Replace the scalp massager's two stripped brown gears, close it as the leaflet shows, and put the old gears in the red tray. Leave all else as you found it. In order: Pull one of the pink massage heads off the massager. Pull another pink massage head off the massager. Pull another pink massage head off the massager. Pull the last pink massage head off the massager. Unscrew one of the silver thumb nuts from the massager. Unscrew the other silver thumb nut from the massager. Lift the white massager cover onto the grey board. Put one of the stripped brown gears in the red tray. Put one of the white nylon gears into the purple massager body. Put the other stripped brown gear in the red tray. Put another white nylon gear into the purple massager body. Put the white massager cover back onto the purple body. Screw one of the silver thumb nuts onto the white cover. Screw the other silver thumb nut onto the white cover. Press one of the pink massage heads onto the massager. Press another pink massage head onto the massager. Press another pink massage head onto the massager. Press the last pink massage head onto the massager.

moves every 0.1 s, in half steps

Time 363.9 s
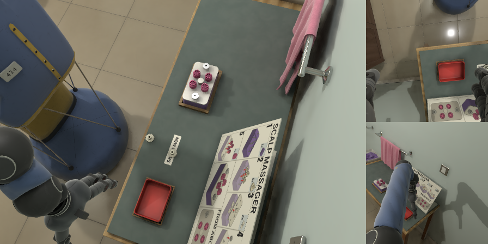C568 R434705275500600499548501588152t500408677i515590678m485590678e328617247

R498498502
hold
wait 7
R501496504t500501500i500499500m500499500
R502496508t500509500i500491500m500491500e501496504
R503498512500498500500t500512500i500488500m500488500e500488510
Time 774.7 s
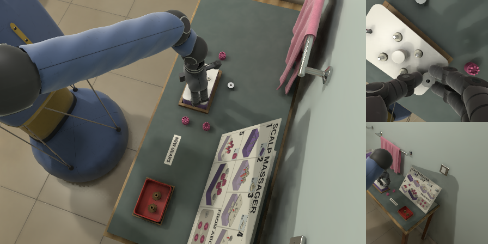C568 R500756381500600501530501405011t500481677i515512678m485518678e420619320

R500500498500608500500i500495498e517542466
R500500498500608500500t500509497
R500500498498606500500m500494498
R500498498498606500500
R498500498500604500500
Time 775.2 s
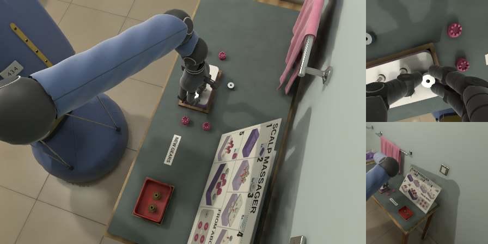C568 R501756380501600501430501429011t500482677i515511678m485517677e424629310

R498500498500604500500e515538474
R496498499498602500500
R496500499498602500500
R496500501500602500500
R494500501500600502500e511538483
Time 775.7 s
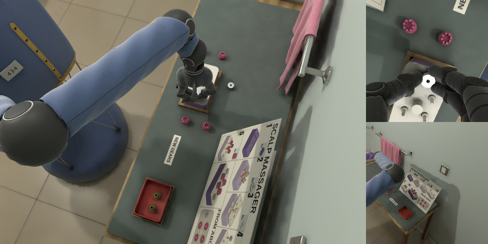C568 R500756379501600500401501515010t500482677i515511678m485517677e427639303

R494500501500602502500
R495500503498602500500
R495500503498602500500e512534489
R493500504500600500500
R493498506500602500500
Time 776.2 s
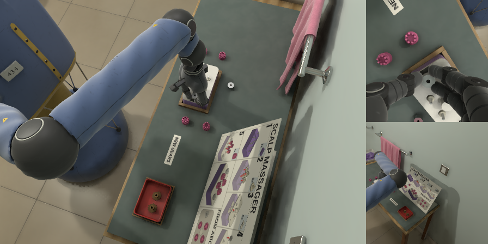C568 R499756379501600499453501589010t500482677i515511678m485518677e429648299

R495500505500602502500e513532493
R495500507500600502500
R497498507498594500500e506514501
R497500507500590500500e502494508
R497500507500594500500
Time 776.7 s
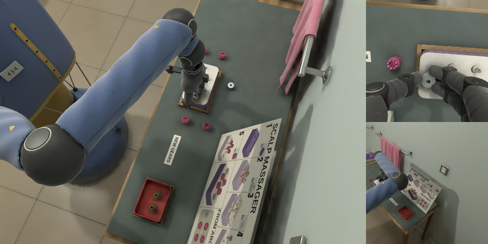C568 R499756379500600499540501592010t500482677i515511678m485518677e430652298

R499498506500598500500e506516499
R501500506500596500500e502498508
R501498506500592500500e500494508
R501498506500582500500e501494506
R501500506500568500500e496478511
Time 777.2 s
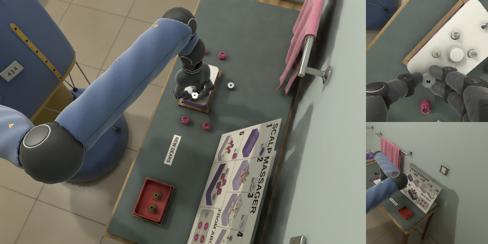C568 R499756380499600500593501538010t500482677i515511678m485518677e430651299

R501498504500546500500e493470514
R499498504
Rt500507497i500497499m500494498
R500498502500500500500t500506498m500495499
Rt500507497m500494498
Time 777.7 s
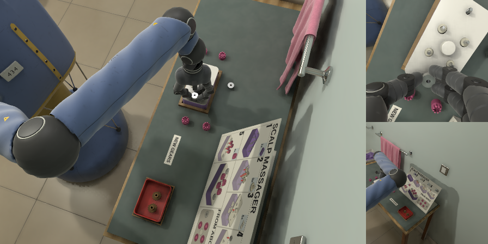C568 R499756380499600500599501511011t500482677i515511678m485518678e429647301

Rt500507498m500495499
Rt500508497m500494498
Rt500507498m500495499
R499500504t500506498i500498499
Rt500507497
Rt500508497i500497499m500494498
Rt500509496i500496498m500493497e500496502
R501498504e497486507
R501496504m500493498e496482509
Ri500496499e494482510
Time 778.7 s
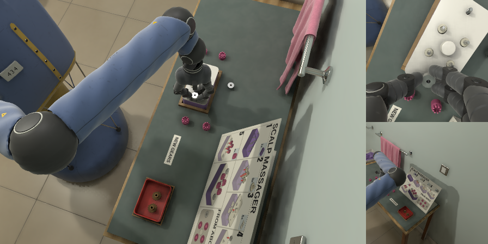C568 R499756380499600500599501511010t500482676i515511677m485518677e428644302

R498496502
hold
Rt500507498m500494498
Rt500508497m500493497
Rt500506498i500498499m500495498
hold
Rt500507498i500497499
Rt500506498i500497499
Rt500507497m500494498
Rt500506498m500495499
hold
Rt500507497m500494498
Rt500503499i500498499m500497499
Rt500500499i500499500m500500499
Rt500498500i500502500m500502500
Rt500497500i500503500m500503500
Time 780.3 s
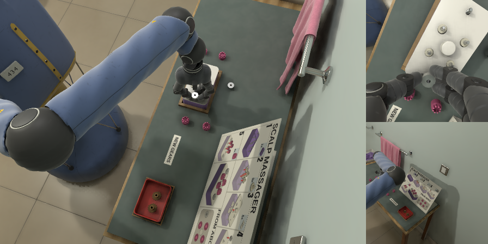C568 R499756380499600500599501511014t500480677i515513678m485520678e428642303

Rt500497500i500505500m500504500
Rt500494500i500512500m500507500
Ri500510500
Rm500502500
Rm500499500
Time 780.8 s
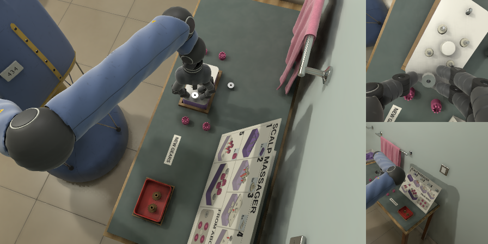C568 R499756380499600500599501511029t500474677i515524678m485526678e428642303

hold
R500498500500488500500e500494502
R502500500500468500500
R502500500500442500500
R502502498500418500500e493476514
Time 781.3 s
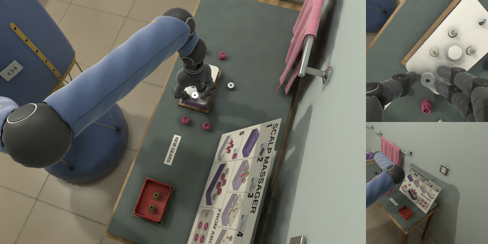C568 R499756380499600500591501541029t500474677i515525678m485525678e427640304

R502498498500404500500
R500498500500400500500e489466523
R498498502500398500500
R498498502500398498500
R498498502500398500500e489466525
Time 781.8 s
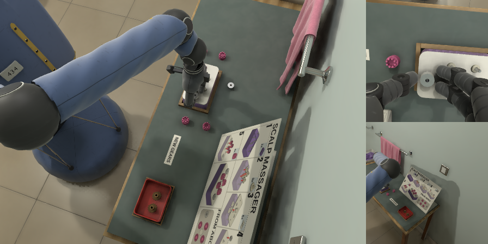C568 R500757380500600499522501598029t500474677i515525678m485525678e424631309

R500498502500396500500
R500496502500394500500e489462533
R498496502500394500500
R498496502500394500500e487464534
R498500502500394500500
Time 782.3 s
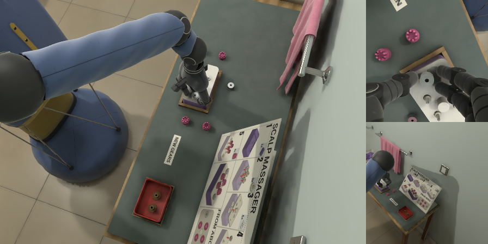C568 R500756380500600499439501579029t500474677i515525678m485525678e421620318

R500498502500394500500e486466538
R498498502502394500500
R498496502502392500500e484468540
R500496502500394498500
R498496502500394498500
